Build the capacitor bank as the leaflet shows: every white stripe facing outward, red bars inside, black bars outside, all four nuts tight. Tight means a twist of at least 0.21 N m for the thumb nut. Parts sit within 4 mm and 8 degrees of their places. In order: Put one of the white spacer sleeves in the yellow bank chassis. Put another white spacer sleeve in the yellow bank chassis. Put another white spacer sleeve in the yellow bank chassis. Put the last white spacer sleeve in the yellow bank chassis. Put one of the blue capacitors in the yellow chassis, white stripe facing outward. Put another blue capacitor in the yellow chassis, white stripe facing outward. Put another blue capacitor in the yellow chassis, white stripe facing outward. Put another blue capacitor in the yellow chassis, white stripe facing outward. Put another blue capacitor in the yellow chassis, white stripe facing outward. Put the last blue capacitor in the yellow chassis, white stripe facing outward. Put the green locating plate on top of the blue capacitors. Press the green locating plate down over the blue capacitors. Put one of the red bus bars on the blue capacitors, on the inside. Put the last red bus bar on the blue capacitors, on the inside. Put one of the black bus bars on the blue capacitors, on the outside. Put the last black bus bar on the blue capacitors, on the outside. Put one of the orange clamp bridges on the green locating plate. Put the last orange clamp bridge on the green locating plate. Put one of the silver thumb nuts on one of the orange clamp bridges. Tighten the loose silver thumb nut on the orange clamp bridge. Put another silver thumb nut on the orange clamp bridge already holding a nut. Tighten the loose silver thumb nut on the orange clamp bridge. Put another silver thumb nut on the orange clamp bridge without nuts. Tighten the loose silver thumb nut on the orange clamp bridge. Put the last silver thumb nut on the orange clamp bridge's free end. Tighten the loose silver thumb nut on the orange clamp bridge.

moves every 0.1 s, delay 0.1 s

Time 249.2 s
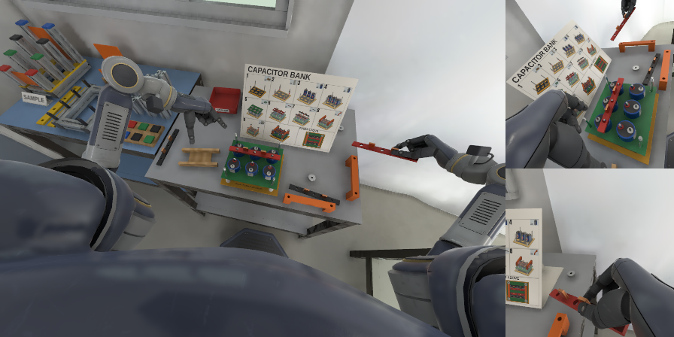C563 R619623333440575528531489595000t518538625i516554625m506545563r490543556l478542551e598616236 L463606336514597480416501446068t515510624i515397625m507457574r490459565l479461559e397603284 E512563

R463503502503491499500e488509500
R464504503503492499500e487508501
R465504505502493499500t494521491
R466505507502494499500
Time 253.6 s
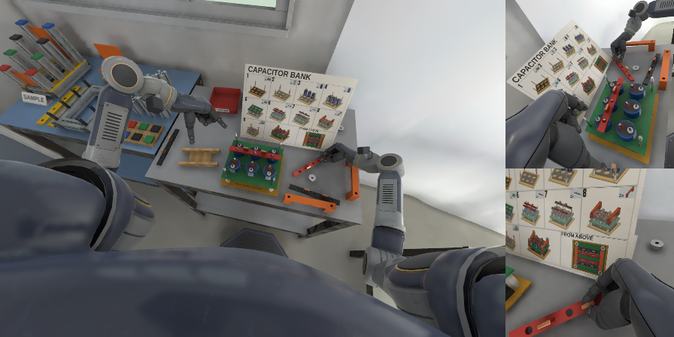C563 R571656343431573500507506600000t505541622i517551625m506545563r490543556l478542551e583624243 L463606336515597480416501446068t515510624i515397625m507457574r490459565l479461559e398603284 E512563

R500506499t512509498i501494498
R500503499t512509498i501494498
Rt512508498i501494498
hold
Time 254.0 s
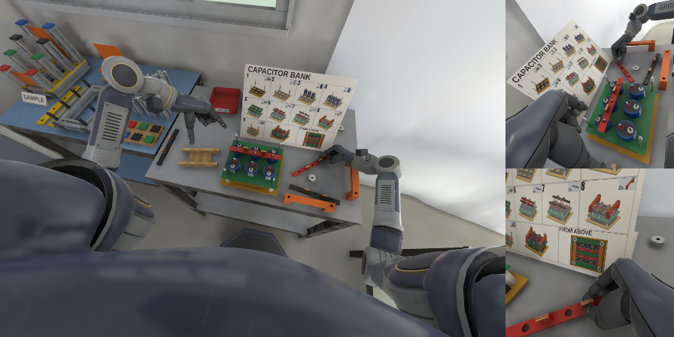C563 R572659343431573500507506600000t508541623i517554626m506545563r490543556l478542551e582625243 L463606336515597480416501446068t515510624i515397625m507457574r490459565l479461559e398603284 E512563

Rt510507498
Rt507505499i500495498 L502500499t500502499i500498499
Rt501502500i500498500 L512503499501500500500
Rt499500500i500501500 L525507499502501501500t500501500
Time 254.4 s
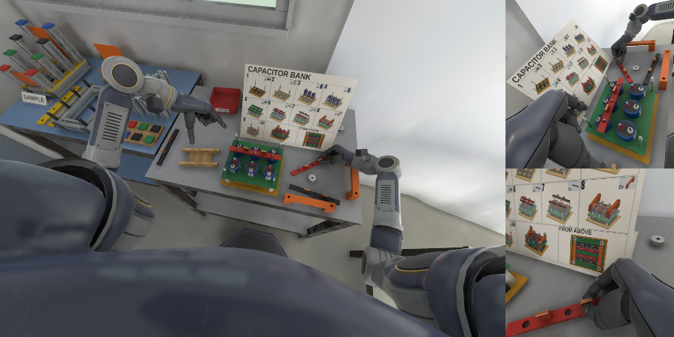C563 R572659343432573500507506600000t510540623i516555626m506545563r490543556l478542551e583625243 L466606336514597480416501446069t515511623i515399625m507457574r490459565l479461559e399603285 E512563

Rt499498500i500501500 L538512498502501502500i500496499
R501498499t500497499i500502499e504499499 L548516498503501502500
R501489499t500496500i500504500e505498499 L553518499504501502500
R501478497t503488501i499513499m500500502r500498503l501498503e505498499 L553519500504501502500
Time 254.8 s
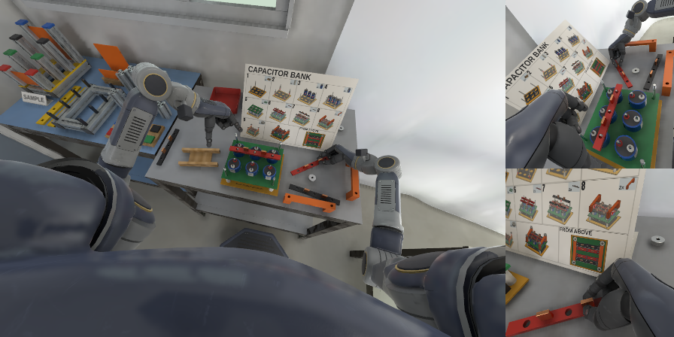C563 R572658343432573500507506600000t509537623i516557626m506545563r490543556l478542551e584624243 L482612337511598483415500447070t515512623i515396624m507457574r490459565l479461559e406605292 E512563

R503468493501500497500t504489501m500499507r500499503l501497504e505498496 L553518500504501502500
R506461488502500494500t505491501i499508500m500499505r500498507l500499504 L553516500504501501500
R512458481502500491500i499502500r500500504l500499502 L552516499504501501500e529498525
R515458474503500488500m500499504r500500503l500500502 L551517498504501502500e530497524
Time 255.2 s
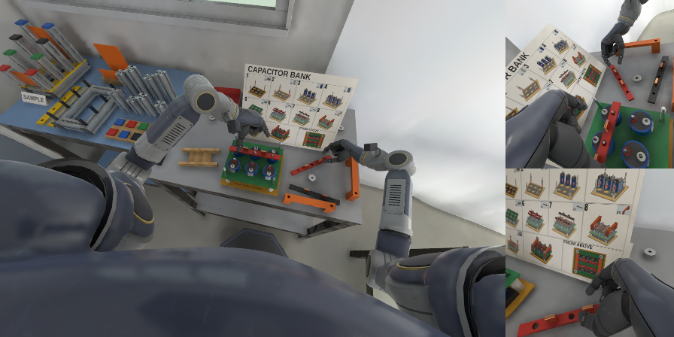C563 R574644340436577502507503600015t514526624i515569626m506544568r490541561l478540555e585624239 L505620337508599487414500449070t515511623i515396624m507457574r490459565l479461559e417605304 E512563

R517458472503500487500r500500502 L552517499504501502500e534497523
R518458472503501487500r500500502l500500502 L553518499504501501500e538497521
R517457473503501486500m500500502r500500502 L553519500504501501500e540496518
R516457473503500486500m500501502r500500502l501500502 L552520501504501501500e542495515
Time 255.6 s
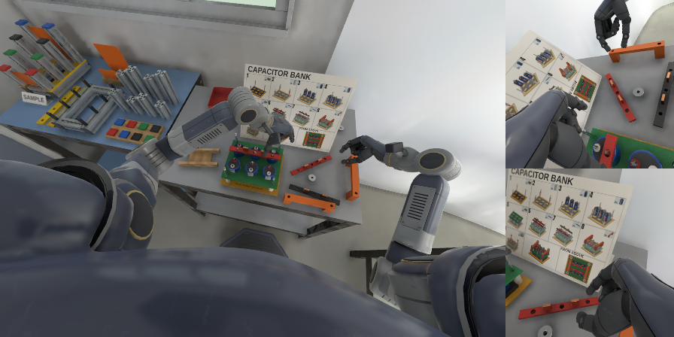C563 R583626328453588508509496600016t514525624i515569625m506542572r490541564l478540557e587622235 L528628338504600492413500451070t515511623i515396624m507457574r490459565l479461559e433603313 E512563

R516458474503500486500 L550524502504501501500e542496511
R516458474503501487500r500499501 L548528501503501501500e541498507
R516459475503502487500l500500501 L546530501503501501500r500501501e541498503
R515461477502502487500 L543531501504501501500e540498500
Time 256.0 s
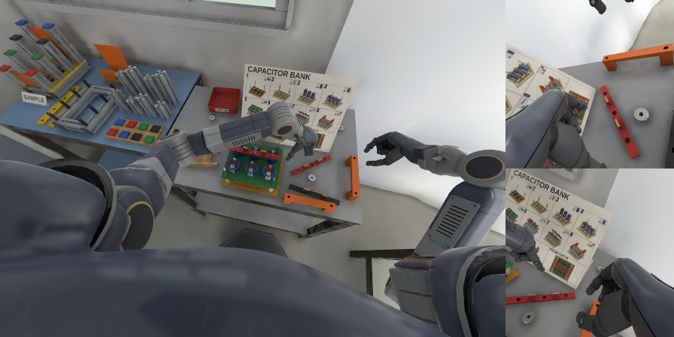C563 R591608318473595513509489599016t514525624i515569625m507543574r490541566l479540558e596617232 L549639338501600496412499453070t515511623i515396624m507457574r490459566l479461559e451601317 E512563

R511468481502501490500 L535527501e533498498
R507477486501501493500 L526520501502500500500
R503488492 L513510501
R500496497500500499500 L502503500501500499500
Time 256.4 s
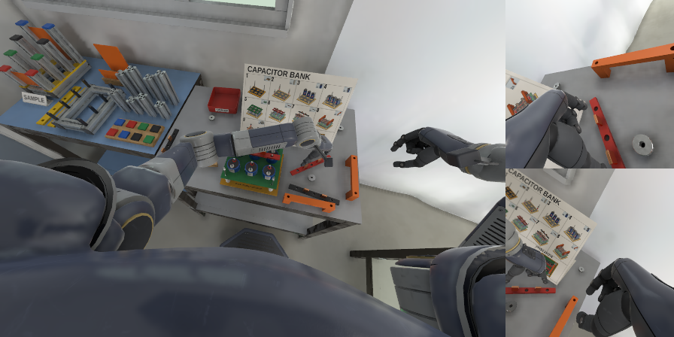C563 R596596311486598516510485598016t514525624i515569625m507543574r490540566l478540559e602611230 L563650339499600499411499454070t515512623i515396624m507457574r490460566l479461559e462600317 E512563

hold
R498499500 L498499500
hold
hold
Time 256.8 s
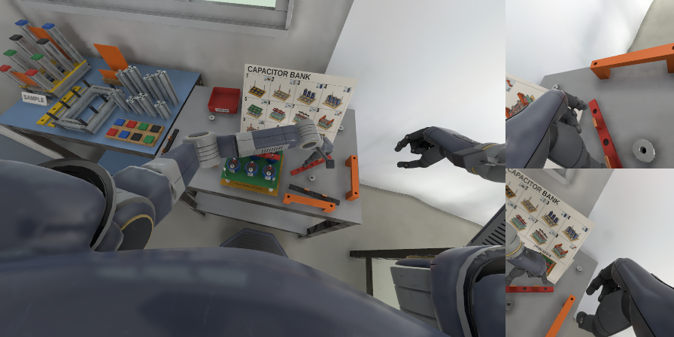C563 R596596311486598516510485598016t514525624i515569625m507543574r490540566l478540559e603611230 L564650339500600500411500454070t515512623i515396624m507457574r490460566l479461559e462601317 E512563

hold
L499499500
hold
hold
hold
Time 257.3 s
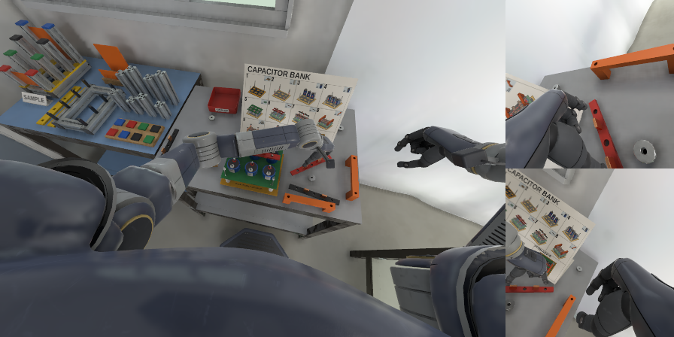C563 R596596311486598516510485598016t514525624i515569625m507543574r490540566l478540559e603611230 L564650339500600500411500454070t515512623i515396624m507457574r490460566l479461559e462601317 E512563

L497507498
L496515498
L496518498
L498515499
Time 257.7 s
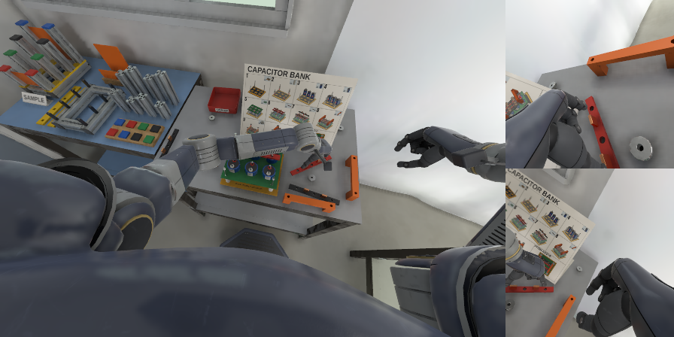C563 R596596311486598516510485598016t514525624i515569625m507543574r490540566l478540559e603611230 L563656339500600500411500454070t515512623i515396624m507457574r490460566l479461559e462603315 E512563

L499509498
L499502499
hold
hold
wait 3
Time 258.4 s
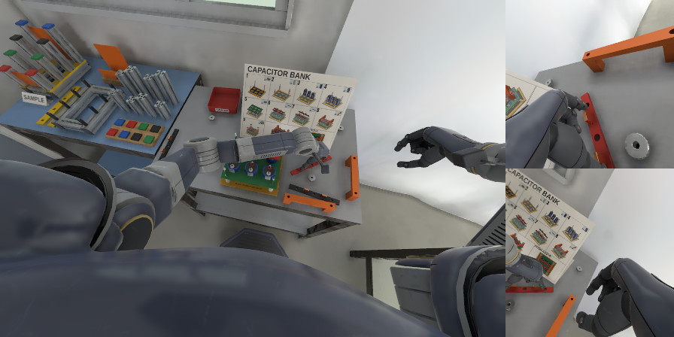C563 R596596311486598516510485598016t514525624i515569625m507543574r490540566l478540559e603611230 L563658339500600500411500454070t515512623i515396624m507457574r490460566l479461559e462604314 E512563

L498499499
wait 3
Lt500491501i500505501
hold
Li500505501
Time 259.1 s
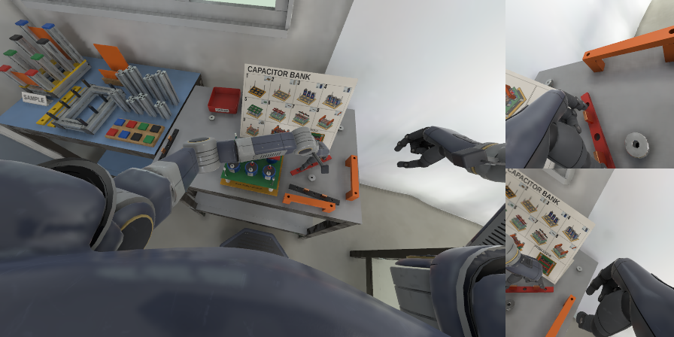C563 R596596311486598516510485598016t514525624i515569625m507543574r490540566l478540559e603611230 L563658339500600500411500454064t515507624i515399625m507457574r490460566l479461559e462604314 E512563

Lt500499501i500499500
Lt500489502i500506501m500500499r500499498l500500499
Lt499479502i500514502m500500497r500500497l500500497
Lt500475501i501522502r500500497
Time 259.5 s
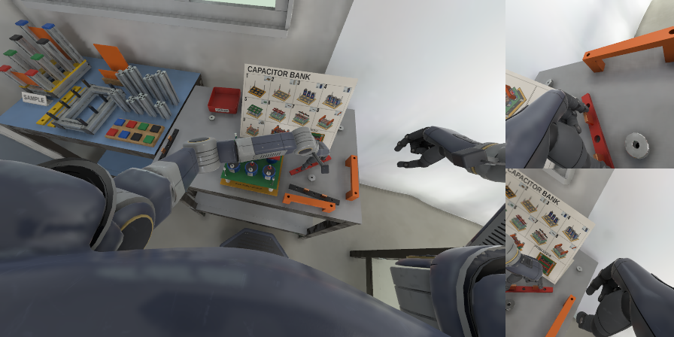C563 R596596311486598516510485598016t514525624i515569625m507543574r490540566l478540559e603611230 L563658339500600500411500454055t516501625i515404626m507457573r490460565l479460559e462604314 E512563

Lt500482500m500500497r500500497
Lt501488498i501514499m500500497r500500497l501499498
Lt501485496i501516496m500500497r500500497l501499498
Lt502468490i503533489m500500497r500500497l501499498
